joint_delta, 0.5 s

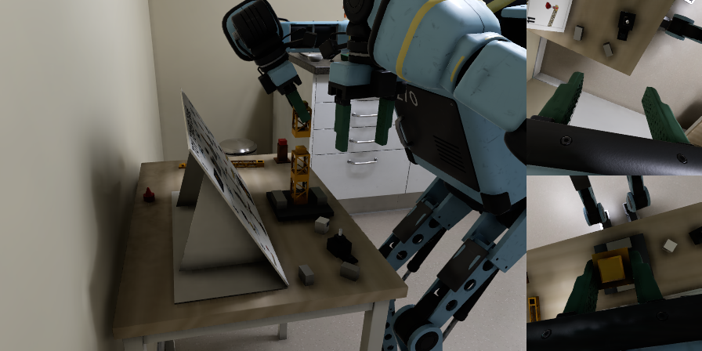R joints 116 18 -80 97 120 -102 90, 376 -27 228, -49 4 -87, 8 100 0, 34. L joints 110 52 -61 132 -78 111 1, 363 224 249, 0 1 -100, -98 -17 0, 66. Torso joints 392. Base. Camera 668 781 456, -23 -89 -40, -97 25 1

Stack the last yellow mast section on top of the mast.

R486494489499483503479468 B500500500
